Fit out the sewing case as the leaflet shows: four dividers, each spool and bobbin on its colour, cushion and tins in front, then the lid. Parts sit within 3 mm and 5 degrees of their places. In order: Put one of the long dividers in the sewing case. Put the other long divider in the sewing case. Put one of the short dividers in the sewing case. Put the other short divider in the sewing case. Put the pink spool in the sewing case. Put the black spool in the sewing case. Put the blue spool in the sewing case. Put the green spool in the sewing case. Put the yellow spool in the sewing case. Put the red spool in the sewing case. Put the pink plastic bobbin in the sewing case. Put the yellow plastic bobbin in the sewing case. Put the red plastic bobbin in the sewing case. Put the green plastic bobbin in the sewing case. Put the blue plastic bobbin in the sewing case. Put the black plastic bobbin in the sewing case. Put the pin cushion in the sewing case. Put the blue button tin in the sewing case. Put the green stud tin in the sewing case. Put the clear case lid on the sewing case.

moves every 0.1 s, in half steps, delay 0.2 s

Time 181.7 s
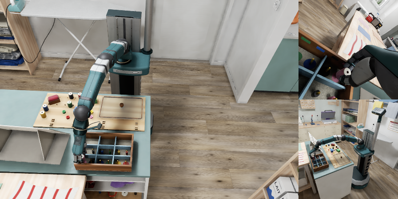C547 R429764393500600498479498402022t515528625i521565625m505566626e449701509

hold
Ri500499500
Ri500499500
hold
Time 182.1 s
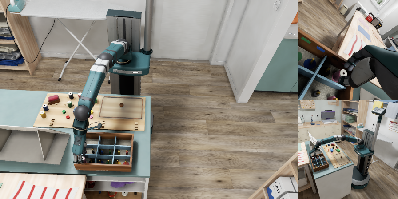C547 R429764393500600498479498402027t515526625i521567625m505568626e449701509

Ri500501500
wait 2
R500490500
R500482500
R499472499
R496470501
R493474513
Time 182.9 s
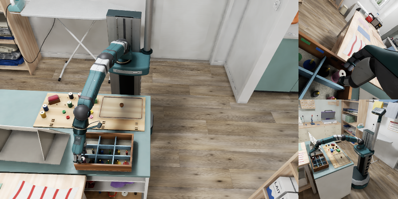C547 R429762393500600498479498402028t515526625i521568625m505569626e449701509

R489482528500502500500t500499500i500501501
R481488547500504500500i500501501
R476494563501506499500t500498500i500502500m500502500
R468496579503508500500
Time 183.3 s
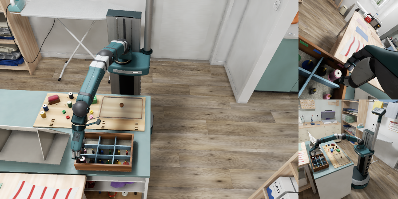C547 R427757397500600498478498402028t515525625i521569626m505569626e449691514

R463496593503508500500t500498500i500502500m500502500
R463500599503510500500i500501500
R464502600501510499500t500498500i500502500m500502500
R463500602501510499500
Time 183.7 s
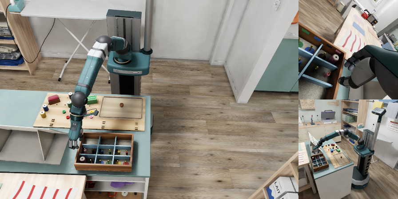C547 R421756414499600499473499404032t515523625i521571626m505571626e448674526

R461496603503512500500t501497500i500502500m500502500
R461498606503512500500
R461502606503512500500i500502500m500502500
R461504606503514500500t500499500
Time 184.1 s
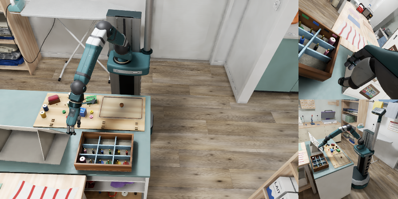C547 R413756435500600499465499406036t515521625i521572626m505573626e447662539

R464504606501516499500t500499500
R463502607501516499500
R460498607503516500500t500499500
R457496607503516500500
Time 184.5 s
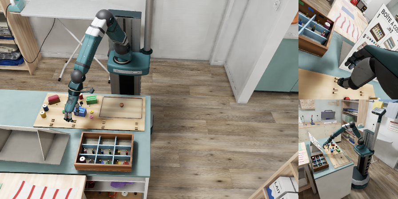C547 R406757457500600499456499410039t515520625i521574626m505574626e448655552

R457496604503518500500
R455498606503520500500
R455500606503520500500
R458500603501520501500
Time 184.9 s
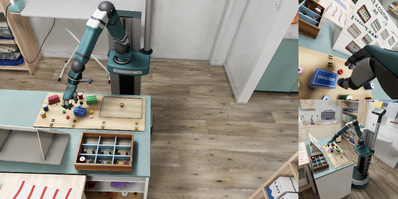C547 R398756478500600499445499417040t515519625i521574626m505574626e450649565

R460500596500520500500
R466504585501520499500
R471512573501516499500
R478528552503512500500
